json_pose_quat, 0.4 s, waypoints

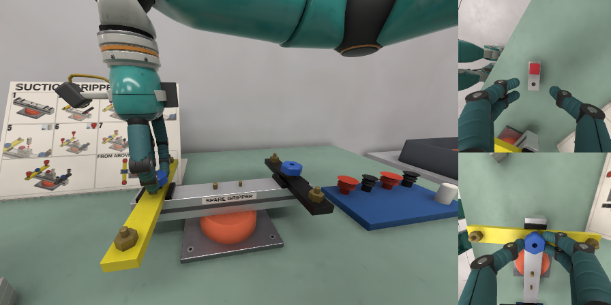R 431 -19 113, 0 0 -100, 99 -14 0, 27, tips 0 -23 145, 12 20 146, -12 20 146. L 381 179 102, 0 0 -100, 95 32 0, 48, tips 0 33 146, 12 -32 147, -12 -32 147. Base. Head -24 20. Camera 193 -38 228, 86 -38 -34, -41 -91 0
{"right": {"position": [0.431, -0.019, 0.113], "rotation": [0.000, 0.755, 0.656, 0.001], "gripper": 0.027, "thumb": [0.000, -0.023, 0.145], "index": [0.012, 0.020, 0.146], "middle": [-0.012, 0.020, 0.146]}, "left": {"position": [0.381, 0.179, 0.102], "rotation": [0.000, 0.585, 0.811, 0.003], "gripper": 0.048, "thumb": [0.000, 0.033, 0.146], "index": [0.012, -0.032, 0.147], "middle": [-0.012, -0.032, 0.147]}, "base": [0.000, 0.000, 0.000], "head": [-0.421, 0.350]}

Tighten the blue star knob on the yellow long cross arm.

{"right": {"position": [0.431, -0.018, 0.113], "rotation": [0.000, 0.818, 0.576, 0.001], "gripper": 0.011, "thumb": [0.000, 0.000, 0.135], "index": [0.012, 0.000, 0.138], "middle": [-0.012, 0.002, 0.139]}, "base": [0.000, 0.000, -0.001]}
